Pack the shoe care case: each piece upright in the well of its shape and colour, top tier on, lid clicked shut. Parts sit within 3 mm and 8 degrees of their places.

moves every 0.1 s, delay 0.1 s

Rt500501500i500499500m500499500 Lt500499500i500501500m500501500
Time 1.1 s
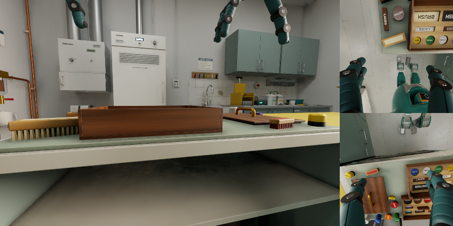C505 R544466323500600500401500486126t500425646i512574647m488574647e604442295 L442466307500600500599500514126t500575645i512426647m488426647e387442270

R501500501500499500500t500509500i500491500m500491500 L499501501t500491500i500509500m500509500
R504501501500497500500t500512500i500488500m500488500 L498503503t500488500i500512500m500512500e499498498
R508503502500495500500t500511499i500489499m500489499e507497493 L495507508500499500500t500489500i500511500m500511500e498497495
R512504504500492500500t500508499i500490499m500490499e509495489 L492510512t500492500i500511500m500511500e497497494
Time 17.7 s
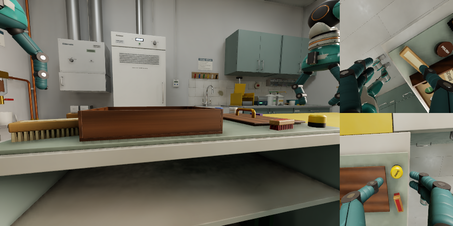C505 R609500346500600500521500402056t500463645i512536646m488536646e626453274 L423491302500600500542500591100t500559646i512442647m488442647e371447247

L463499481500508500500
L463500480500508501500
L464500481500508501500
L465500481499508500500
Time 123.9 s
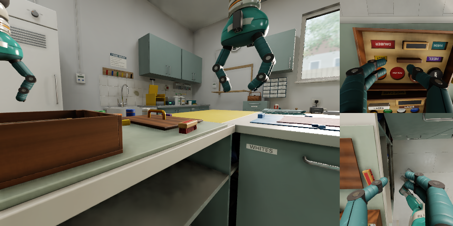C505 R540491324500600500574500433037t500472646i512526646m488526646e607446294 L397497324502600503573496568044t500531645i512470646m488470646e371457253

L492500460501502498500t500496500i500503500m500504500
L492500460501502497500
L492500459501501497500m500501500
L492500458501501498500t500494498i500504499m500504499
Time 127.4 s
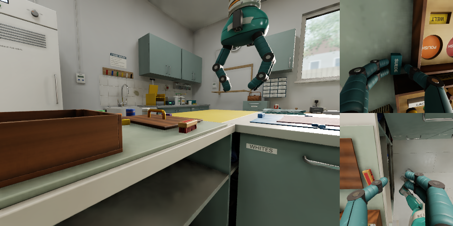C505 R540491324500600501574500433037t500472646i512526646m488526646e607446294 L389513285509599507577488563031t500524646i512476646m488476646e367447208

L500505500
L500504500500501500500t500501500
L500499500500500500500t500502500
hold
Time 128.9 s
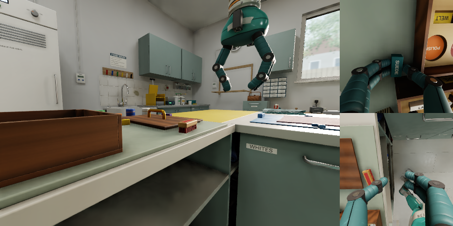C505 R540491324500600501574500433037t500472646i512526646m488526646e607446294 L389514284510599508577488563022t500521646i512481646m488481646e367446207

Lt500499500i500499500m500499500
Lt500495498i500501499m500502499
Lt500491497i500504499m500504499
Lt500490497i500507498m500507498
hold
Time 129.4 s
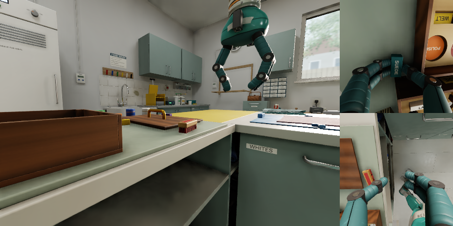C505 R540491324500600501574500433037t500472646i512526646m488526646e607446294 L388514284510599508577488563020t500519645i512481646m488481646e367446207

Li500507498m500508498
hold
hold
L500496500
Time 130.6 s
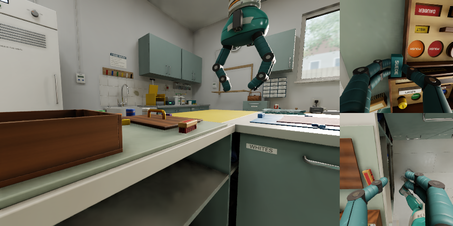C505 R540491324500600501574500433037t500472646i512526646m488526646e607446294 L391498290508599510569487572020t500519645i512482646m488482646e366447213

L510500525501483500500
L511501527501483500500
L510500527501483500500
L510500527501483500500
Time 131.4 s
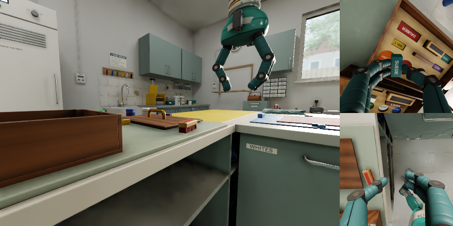C505 R539491324500600501575500433037t500472646i512526646m488526646e607447294 L399498314502599514524485596020t500519645i512482646m488482646e367455239

L511500526501484500500
L511499527501483500500
L512499527501483500500
L511500527501483500500
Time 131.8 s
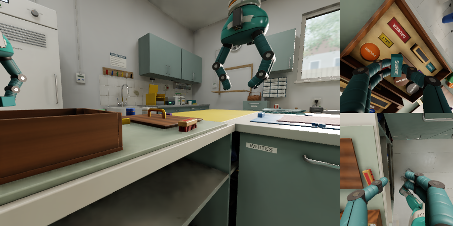C505 R537494322500600501573500432037t500472646i512526646m488526646e604450291 L402501327499599516501484599020t500519645i512482646m488482646e367460255

L511500527501483501500
L510500526501483501500
L510500526502483500500
L510500527502483500500
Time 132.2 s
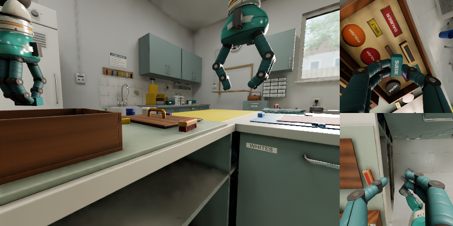C505 R537494322500600501573500432037t500472646i512526646m488526646e604450291 L406502339495599516475483595020t500519645i512482646m488482646e374462266

L511499527501484500500
L511499527501484500500
L510499526501483500500
L509500526501483500500
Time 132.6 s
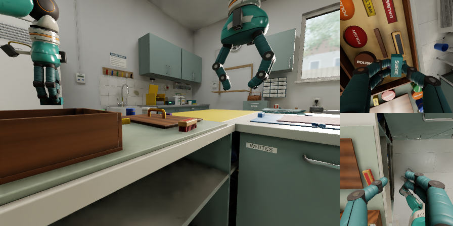C505 R537494322500600501573500432037t500472646i512526646m488526646e604450291 L411501351491598515451482586020t500519645i512482646m488482646e384462277

L509502525501484501500
L508507522501486501500
L507514518502488500500
L505519511501493500500
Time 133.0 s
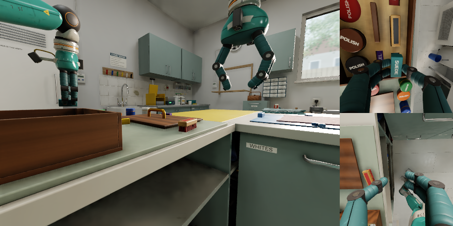C505 R537494322500600501573500432037t500472646i512526646m488526646e604450291 L415505361487598514434481572020t500519645i512482646m488482646e394463285

L502521505
L501517502501500500500
L500511500
hold
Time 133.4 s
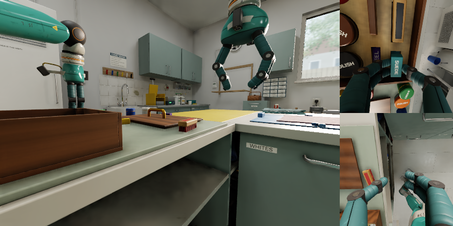C505 R537494322500600501573500432037t500472646i512526646m488526646e604450291 L416512362487598514432481571020t500519645i512482646m488482646e394467286

L500502500
hold
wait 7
L499501500
L499502500500501500500
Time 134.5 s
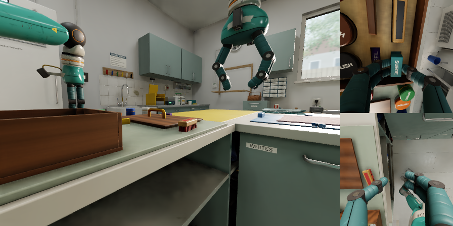C505 R537494322500600501573500432037t500472646i512526646m488526646e604450291 L416512362487598514432481571020t500519645i512482646m488482646e394467286

L499503500
L500503500
L500503500
L500504500
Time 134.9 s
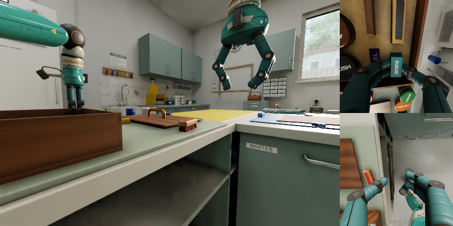C505 R537494322500600501573500432037t500472646i512526646m488526646e604450291 L415514362487598514433481572020t500519645i512482646m488482646e394468286

L499504500
L499503500
L500503500
L500503500
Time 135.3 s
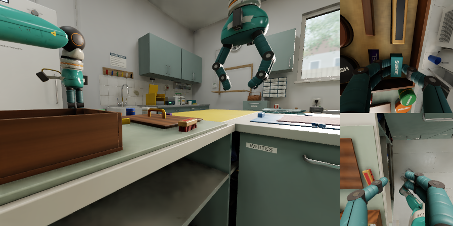C505 R537494322500600501573500432037t500472646i512526646m488526646e604450291 L415515362487598514433481572020t500519645i512482646m488482646e393468286

L500500500
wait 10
Lt500493498i500506498m500507497
Lt500497499i500503499m500503499
Lt500501500i500499500m500499500
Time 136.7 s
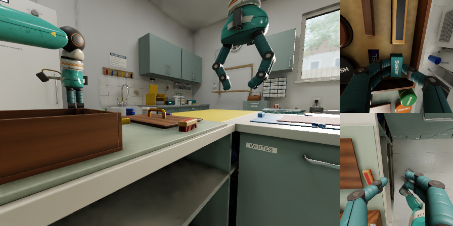C505 R537494322500600501573500432037t500472646i512526646m488526646e604450291 L415515362487598514433481572020t500519645i512482646m488482646e393469286

Lt500502500i500498500m500498500
Lt500502500i500497500m500497500
Lt500502500i500497500m500497500
hold
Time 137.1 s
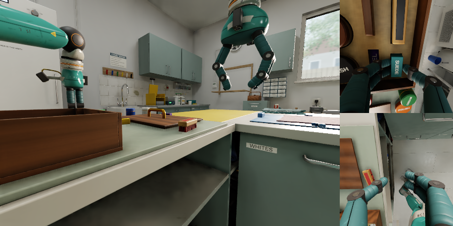C505 R537494322500600501573500432037t500472646i512526646m488526646e604450291 L415515362487598514433481572025t500522645i512480646m488480646e393468286

Li500498500m500498500
Li500498500m500498500
hold
Li500498501m500498501
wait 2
L500497500
L500493500
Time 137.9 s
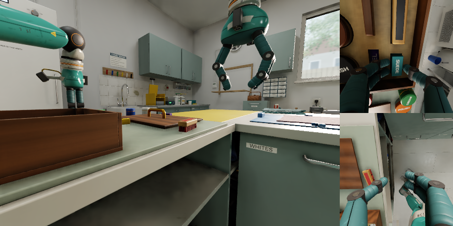C505 R537494322500600501573500432037t500472646i512526646m488526646e604450291 L415515362487598514433481572028t500523645i512478646m488478646e393468286

L500485500
L500478499t500504500i500497500m500497500
L502472496t500512500i500489500m500489500
L505470491499502500500
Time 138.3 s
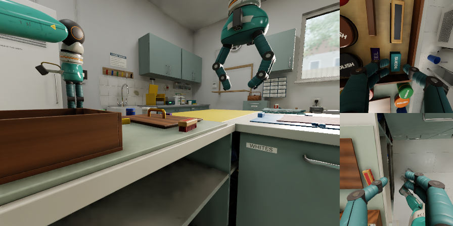C505 R537494322500600501573500432037t500472646i512526646m488526646e604450291 L415508362487598514433481572032t500525646i512475647m488476647e394464286

L512477481498507499500t500508500
L519487472497512499500
L520493468496513499500
L520495468496513498500
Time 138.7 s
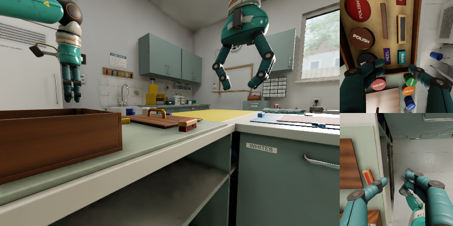C505 R537494322500600501573500432037t500472646i512526646m488526646e604450291 L421499352490599513443483580051t500535646i512466647m488466647e390461282

L521496468496513498500e490494490
L522495468496513498500e492489490
L522495467495513498500e493491491
L522496467496513498500
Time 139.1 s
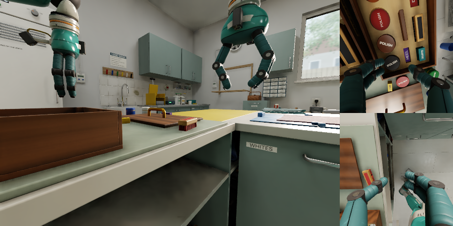C505 R537493322500600500573500432037t500472646i512526646m488526646e604450291 L429497339493599510457488590052t500535646i512466647m488466647e386458279

L522497467496513498500
L521496467496513498500
L520496468496513498500
L519497470496512499500
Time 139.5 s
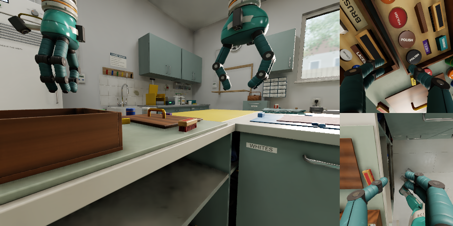C505 R537494322500600500573500432037t500472646i512526646m488526646e604450291 L440495322498600505479495598052t500535646i512466647m488466647e384457276

L516497475496510499500e501492498
L513497480497508499500e501487496
L509498486498505499500e500491497
L506499492499503499500
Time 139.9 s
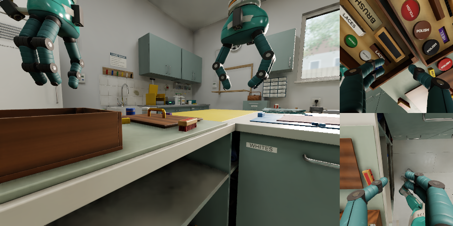C505 R537494322500600500573500432037t500472646i512526646m488526646e604450291 L446493312499600501493499600052t500535646i512466647m488466647e384453275

L503500497499502499500
hold
hold
hold
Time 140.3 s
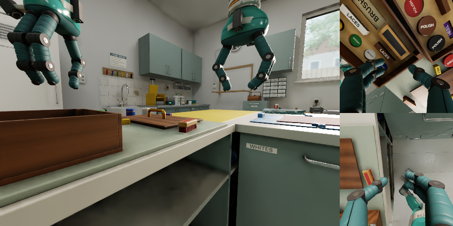C505 R537494322500600500573500432037t500472646i512526646m488526646e604450291 L447494310500600500495500600052t500535646i512466647m488466647e384454275

R497500501
R493502502500499500500
R487504505500497500500
R482506507500497501500
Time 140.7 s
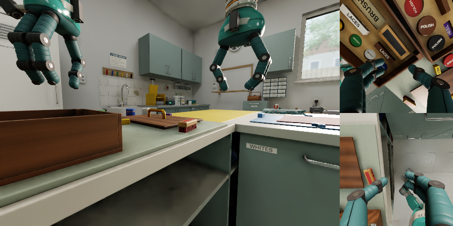C505 R534495323500600501574500433037t500472646i512526646m488526646e601450293 L447494310500600500495500600052t500535646i512466647m488466647e384454275

R476507510501496501500
R471508513501495501500
R466509515501494501500
R466511514501494501500
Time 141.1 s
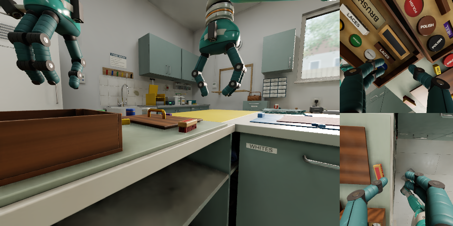C505 R522499329499600501579502439037t500472646i512526646m488526646e591452301 L447494310500600500495500600052t500535646i512466647m488466647e384454275

R469514512501494501500
R474518510501495501500
R484519506
R493518502500499501500
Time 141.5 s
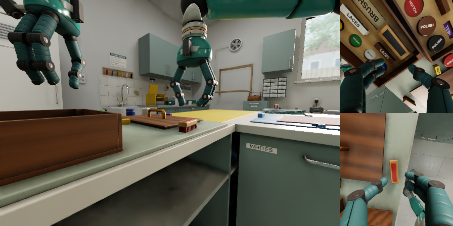C505 R511506333498600502583503444037t500472646i512526646m488526646e582456306 L447494310500600500495500600052t500535646i512466647m488466647e384454275

R499514500
R501509500
hold
R500501500
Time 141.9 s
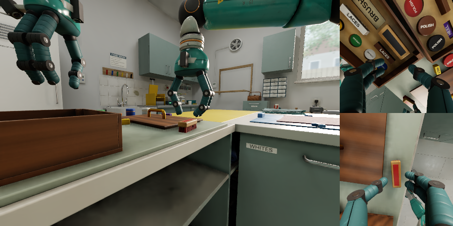C505 R510510333497600502583503445037t500472646i512526646m488526646e582458307 L447494310500600500495500600052t500535646i512466647m488466647e384454275

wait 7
R500501500
R500503500
R500504500
R500505500
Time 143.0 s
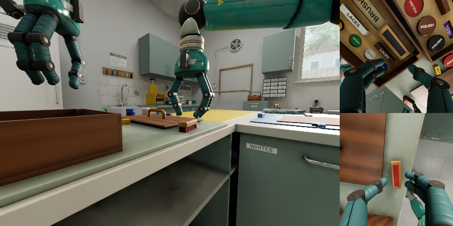C505 R510511333497600502583503445037t500472646i512526646m488526646e582459307 L447494310500600500495500600052t500535646i512466647m488466647e384454275

R500506500
R500506500
R500506500
R500506500e499499500
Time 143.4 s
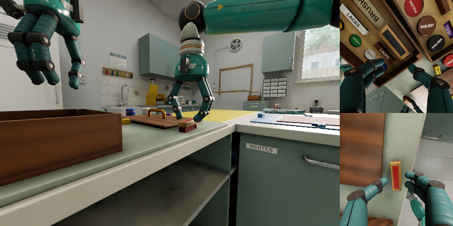C505 R510514333497600502583503445037t500472646i512526646m488526646e582460307 L447494310500600500495500600052t500535646i512466647m488466647e384454275

R499506500
R500505500
R500504500
R501503500
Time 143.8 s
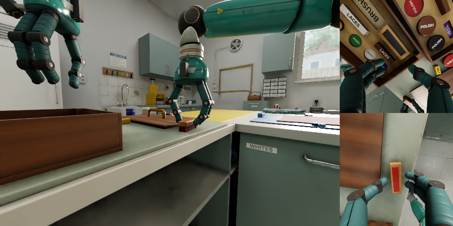C505 R510516333497600502583503445037t500472646i512526646m488526646e582460307 L448494310500600500495500600052t500535646i512466647m488466647e384453275

R500502500
R500501500
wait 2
Rt500506499i500495500m500496500
Rt500506499
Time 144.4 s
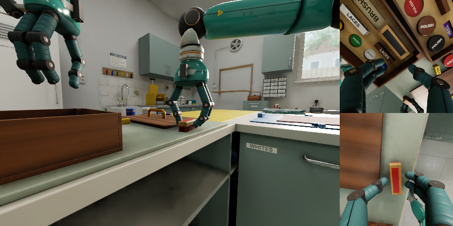C505 R510517333497600502583503445037t500473646i512526646m488526646e582460307 L447494310500600500495500600052t500535646i512466647m488466647e384453275

Rt500505500m500496500
Rt500504500i500495500m500496500
Rt500504500m500496500
Rt500504500i500495500m500496500
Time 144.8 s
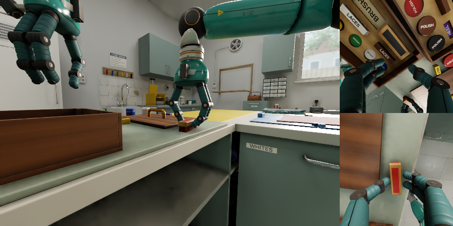C505 R510517333497600502583503445024t500479645i512520646m488521646e582460307 L447494310500600500495500600052t500535646i512466647m488466647e384453275

Rt500502500i500495500m500496500
Rt500501500i500499500m500499500
Rt500505498i500497499m500497499
Rt500510496i500494497m500494498
Rt500511496i500492497m500493498
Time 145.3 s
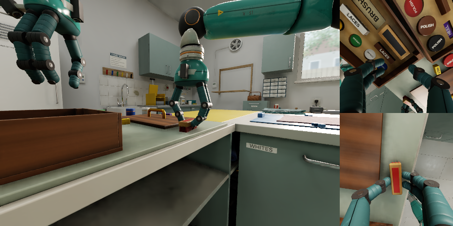C505 R510517333497600502583503445021t500481645i512518647m488519646e582460307 L447494310500600500495500600052t500535646i512466647m488466647e384453275

Ri500492497m500492497
hold
hold
Rm500493498
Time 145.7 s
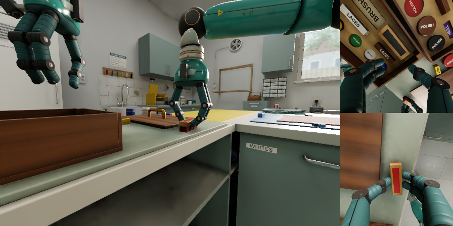C505 R510517333497600502583503445020t500482645i512518646m488518646e582460307 L447494310500600500495500600052t500535646i512466647m488466647e384453275

hold
hold
R500497500
R500492500
R500485500
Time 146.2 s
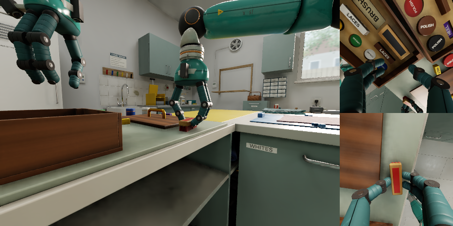C505 R510515333497600502583503445020t500482645i512518646m488518646e582460307 L447494310500600500495500600052t500535646i512466647m488466647e384453275

R500480501500501500500
R500479501500506500500
R499481501500511500500
R498482502500514499500
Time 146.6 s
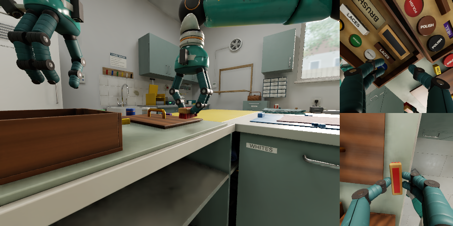C505 R510506334497600502578504438020t500482645i512518646m488518646e582456306 L447494310500600500495500600052t500535646i512466647m488466647e384453275

R497483502500515499500
R497483503500515500500
R498485503500515500500
R498487502500513500500
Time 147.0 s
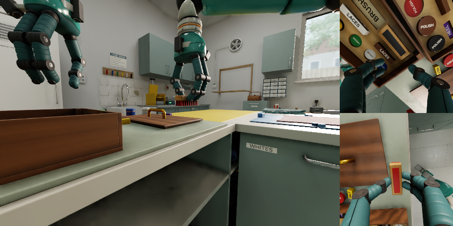C505 R509499335498600503562503421020t500482645i512518646m488518646e579452306 L447494310500600500495500600052t500535646i512466647m488466647e384453275

R498490502500510500500
R498492502500507500500
R499495501500504500500
hold
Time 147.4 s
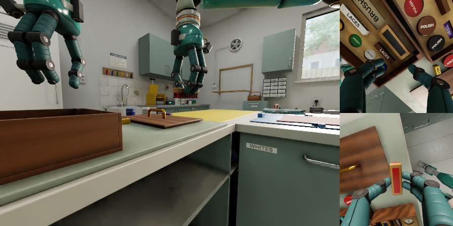C505 R508495335498600503552503415020t500482645i512518646m488518646e577450306 L447494310500600500495500600052t500535646i512466647m488466647e384453275

hold
hold
B500499502
B500498508
B501496517
